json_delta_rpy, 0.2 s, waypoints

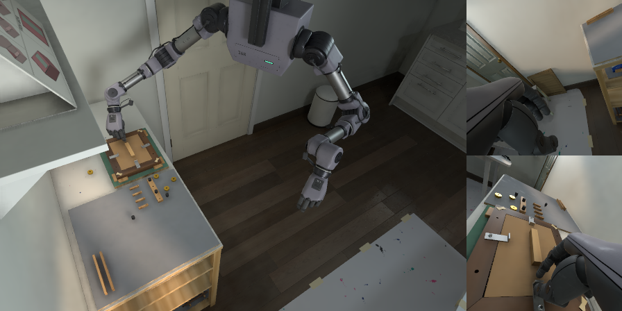R 397 -539 60, -1 12 -99, 84 54 6, 1, tips 15 34 125, 21 57 126, 5 44 67, -12 41 60, -27 39 55. L 402 401 202, 1 -1 -100, -100 1 -1, 34, tips 15 -23 124, 23 -71 125, 5 -71 125, -11 -40 66, -27 -38 60. Base. Camera 1126 388 1142, -63 -26 -73, -46 88 8

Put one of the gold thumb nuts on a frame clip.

{"right": {"position": {"x": 0.0, "y": 0.0, "z": 5.5}, "thumb": {"thumb_x": -0.3, "thumb_y": -0.2, "thumb_z": 0.0}, "index": {"index_x": 0.0, "index_y": 0.7, "index_z": 0.0}, "middle": {"middle_x": 0.0, "middle_y": 0.1, "middle_z": 3.0}, "ring": {"ring_x": 0.0, "ring_y": -0.9, "ring_z": 3.3}, "little": {"little_x": 0.0, "little_y": -0.9, "little_z": 2.3}}, "left": {"position": {"x": 0.3, "y": -0.1, "z": 0.1}, "thumb": {"thumb_x": -0.1, "thumb_y": -0.1, "thumb_z": 0.0}, "index": {"index_x": 0.1, "index_y": -0.1, "index_z": 0.0}, "middle": {"middle_x": 0.0, "middle_y": 0.1, "middle_z": -0.8}, "ring": {"ring_x": -0.1, "ring_y": 0.0, "ring_z": 0.1}, "little": {"little_x": -0.1, "little_y": -0.2, "little_z": -0.5}}, "base": {"forward": 0.0, "left": 0.1, "turn_left": 0.0}}
